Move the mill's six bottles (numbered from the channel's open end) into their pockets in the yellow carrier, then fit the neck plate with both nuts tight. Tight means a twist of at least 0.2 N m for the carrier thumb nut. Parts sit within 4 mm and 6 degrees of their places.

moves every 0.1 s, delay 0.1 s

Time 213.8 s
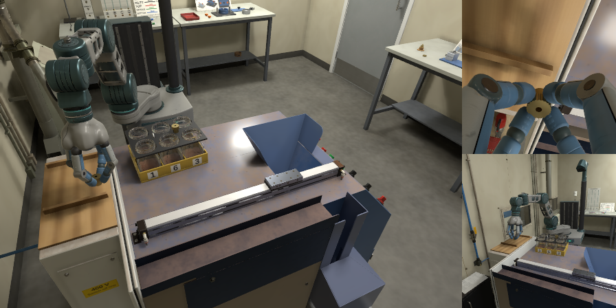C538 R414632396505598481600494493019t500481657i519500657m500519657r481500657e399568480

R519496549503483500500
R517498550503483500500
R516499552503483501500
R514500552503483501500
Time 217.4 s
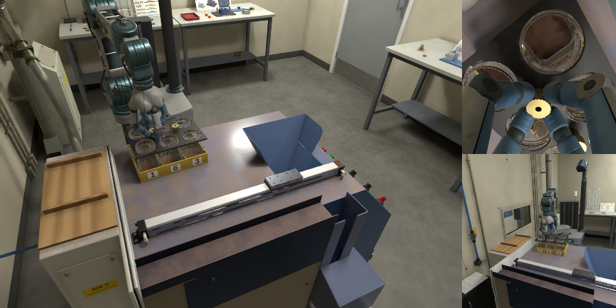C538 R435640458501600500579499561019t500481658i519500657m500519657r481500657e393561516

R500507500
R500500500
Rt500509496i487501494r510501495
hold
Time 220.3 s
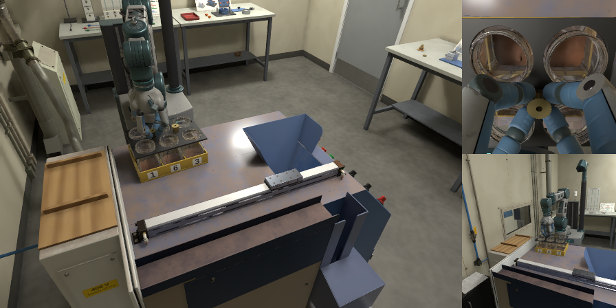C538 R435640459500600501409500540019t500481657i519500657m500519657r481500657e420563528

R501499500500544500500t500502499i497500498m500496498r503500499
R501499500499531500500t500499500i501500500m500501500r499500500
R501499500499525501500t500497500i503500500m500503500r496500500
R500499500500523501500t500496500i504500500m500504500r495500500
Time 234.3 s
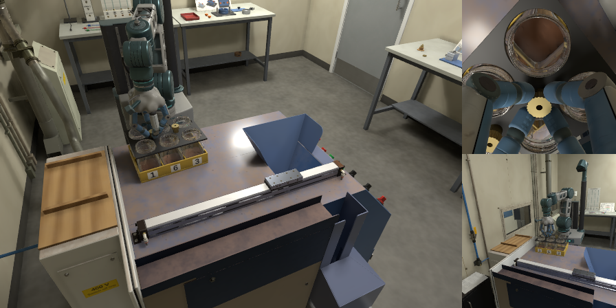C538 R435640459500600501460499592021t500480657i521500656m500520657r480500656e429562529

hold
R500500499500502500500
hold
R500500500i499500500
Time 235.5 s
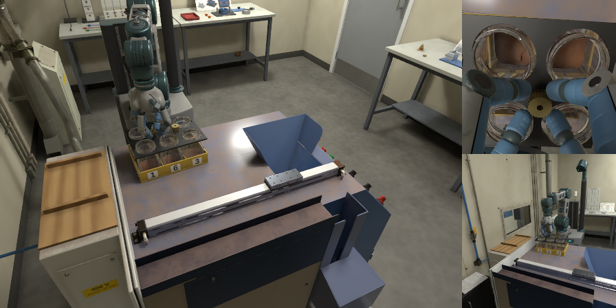C538 R435640459499600501401499514031t500475657i524500657m500525657r476500657e423562529

R500500500500440499500e480501496
R500500500500440500500t500499500
R499500500500440500500m500501500
R500500500501440500500
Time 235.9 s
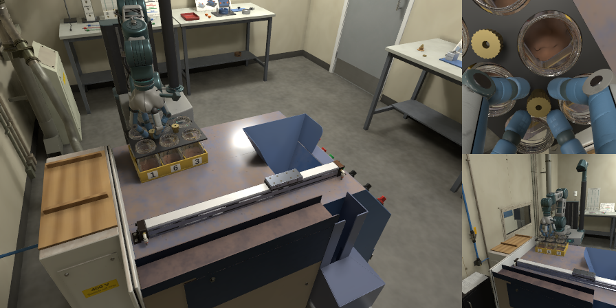C538 R435640459500600500427500432033t500473658i526500657m500526658r474500657e415563527

R500500500501440500500
R500500500500440499500
R500500500500440499500
R500500500500440500500
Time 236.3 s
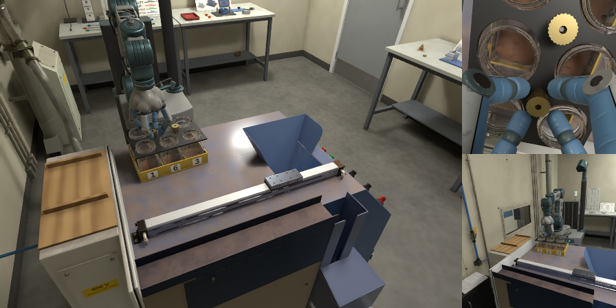C538 R435640459500600500518500402034t500473657i526500657m500526657r474500657e407563524

R500500500501440500500
R500500500501440500500
R500500500500441499500
R500500500500441499500
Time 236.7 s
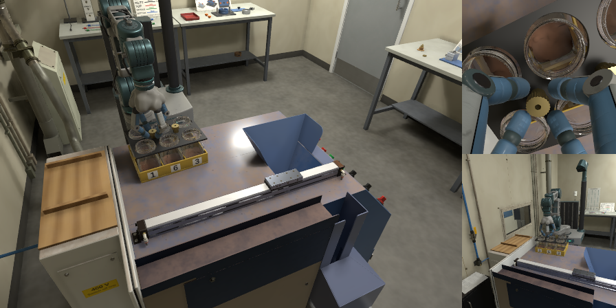C538 R435640459500600501582501443034t500473657i526500657m500526657r474500657e402562521

R500500500500440500500
R500500500500440500500
R500500500500440500500
R499500500500440500500
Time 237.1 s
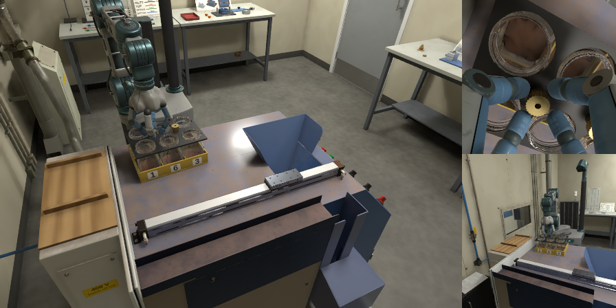C538 R435640459500600501593500537034t500473657i526500657m500526657r474500657e396562518

R500500500500440499500
R500500500500440499500
R500500500500440500500t500512500i489500500m500488500r511500500
R500502500500440500500
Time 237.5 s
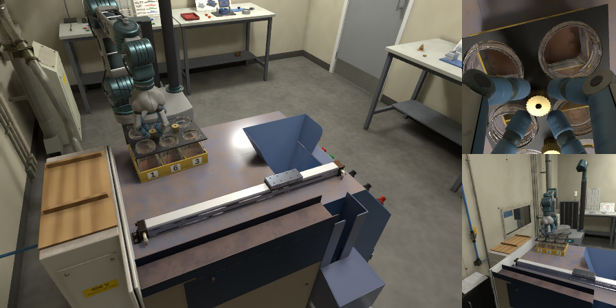C538 R435640459500600501540500592033t500474657i526500657m500526657r474500657e393561516

R500502499500454499500t500501499i498500499m500498499r502500499
R500501500500477499500t500502497i495500497m500496497r504500497
Rt500506495i490500494m500490493r509500494
Rt500508496i488500494m500488494r512500494
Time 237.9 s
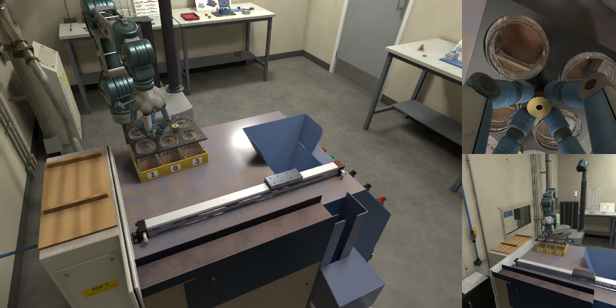C538 R435640459500600501487499599021t500480657i520500657m500520657r480500656e392561514

Rr510500495
R500500500500504500500t500505498i491500496m500491496r508500497
R500500500500524500500t500504499i493500497m500493497r506500498
R500500500500547501500
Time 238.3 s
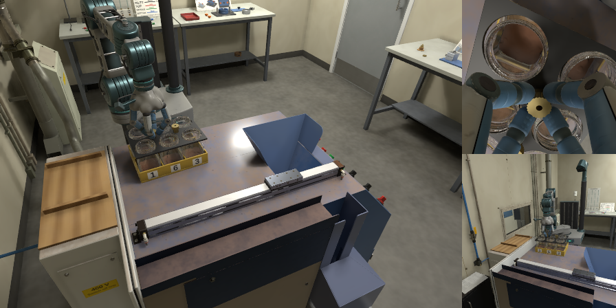C538 R435640459500600501494499600020t500480656i520500656m500519656r481500656e392561515

R500500500500558501500r507500497
R500500500500560500500t500505498i491500496m500491496r508500496
R500500500500560500500t500506497i489500495m500490495r510500495
R500500500500560501500t500507497m500489495
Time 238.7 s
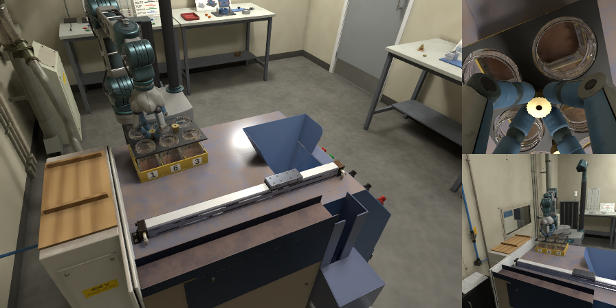C538 R435640459500600500570500572020t500480657i520500656m500519656r481500656e394561516

R501500500500560501500
R500500500500561500500
R500500500500560500500
R500499500500560500500
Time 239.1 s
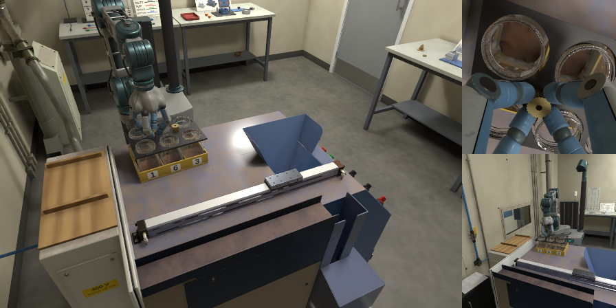C538 R435640459500600500600500491020t500481656i520500656m500519656r481500656e398562519

R501499500500560500500
R501500501500560500500
R501500500500560500500
R501499500500560500500
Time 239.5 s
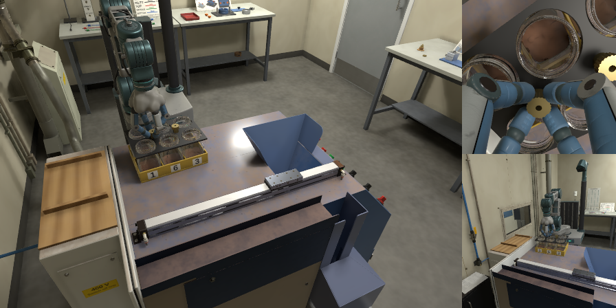C538 R435640459500600500546500411020t500480657i519500656m500519656r481500656e404563523

R501499500500560500500
R501500500500560500500
R501499500500560501500
R501499500500560501500
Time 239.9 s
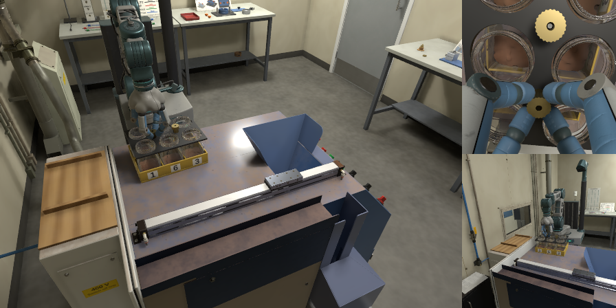C538 R435640459500600500471500404020t500481656i519500656m500519656r481500656e410563525

R501500500500560500500
R501499500500560500500e514500505
R501499500500560500500
R501499500500560500500
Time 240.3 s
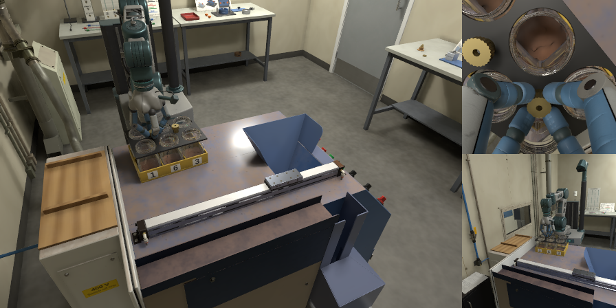C538 R435640459500600501407500463020t500481656i519500656m500519657r481500656e417563527

R501499500499560501500
R501499500500560501500
R501499500500560500500
R501499500500559500500t500504498i491499496m500491496r508499496
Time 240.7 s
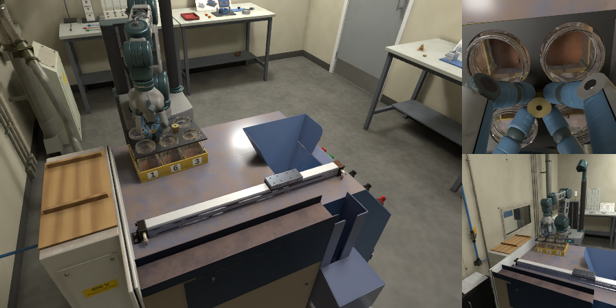C538 R435640459500600501413500549020t500481656i520500656m500519657r481500656e424562529

R501498500500559501500t500501500i497500499m500497499r503500499
R501498500500556501500t500499500i501500500m500501500r499500500
R500498500499536501500t500497500i503500500m500503500r497500500
R500498500r497500500
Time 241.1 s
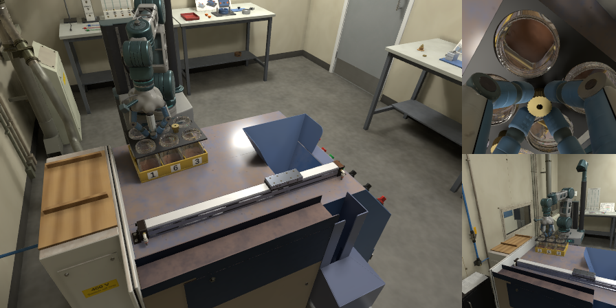C538 R435640459500600501476499597023t500479657i522500657m500521657r480500656e430562529

R500499500500502500500
Rm500502500
Rt500499500i501500500r499500500
hold
R500500499500487500500t500497500i503500500m500503500r497500500
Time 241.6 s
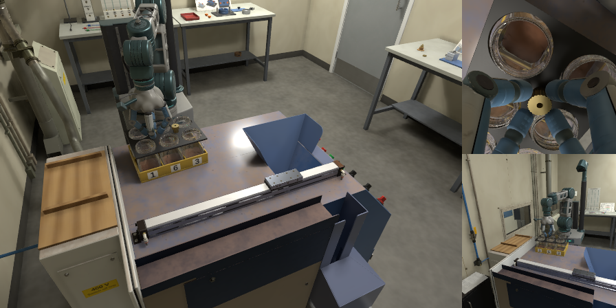C538 R435640459500600500481500598028t500477657i523500657m500523657r477500656e431562530

R500500499500463500500r497500501
R499500500500446500500t500498501r497500501e485501499
R499500501500440500500t500499501
R499500500500440499500
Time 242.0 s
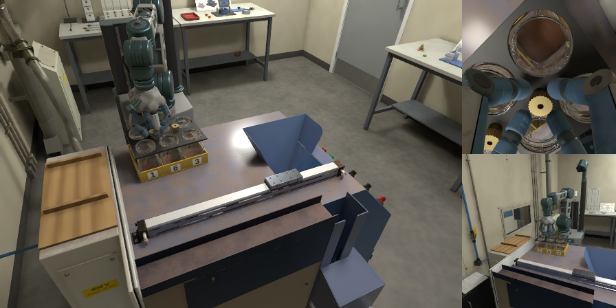C538 R435640459499600500431499572033t500474657i526500657m500526657r474500657e426562529

R501500500501440499500
R500500500500440500500
R500500500500440500500
R500500500500440499500t500499500r499500500
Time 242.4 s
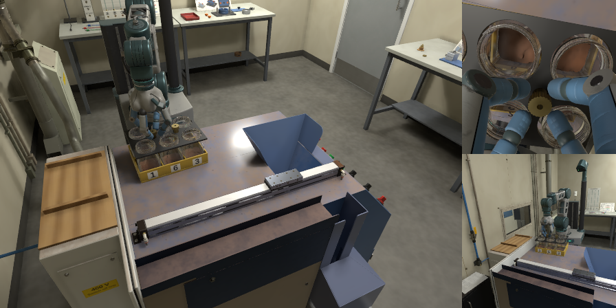C538 R435640459500600500400500503033t500474658i526500657m500526657r474500657e421562528

R500500500501440499500
R499500500500440500500e480501494
R500500500500440500500
R500500500500440500500
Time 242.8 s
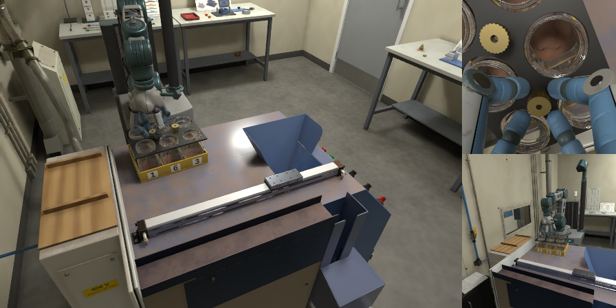C538 R435640459500600500435500424034t500473658i526500657m500526657r473500657e414563527

R500500500501440500500
R500500500501440499500
R500500500501440499500
R500500500500440500500
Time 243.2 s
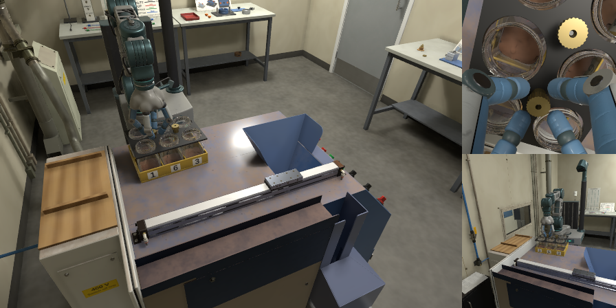C538 R435640459500600501518501402034t500473657i526500657m500526657r473500657e407563524

R500500500500440500500
R500500500500441499500
R500500500500441499500i501500501
R500500500500440500500
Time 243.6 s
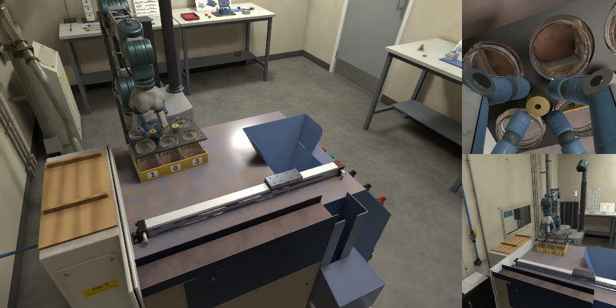C538 R435640459500600501588500452034t500473658i526500657m500526657r474500657e401562521

R500500500500440500500
R500500499500440500500
R499500500500440500500
R500500500500440499500
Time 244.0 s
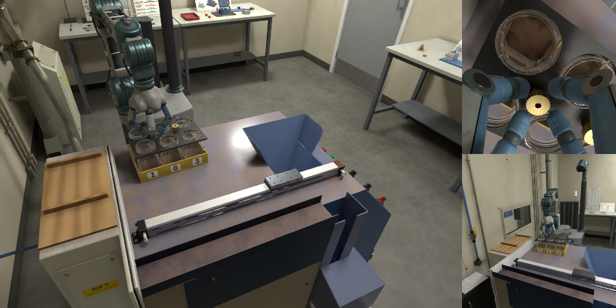C538 R435640459500600500593500538034t500473658i527500658m500526657r474500657e396562518

R500500500500440499500
R500501500500440500500t500512500i487500500m500489501r511500501
R500502500500440500500r511500500
R500502500500454500500t500503500i497500499m500497500r503500500
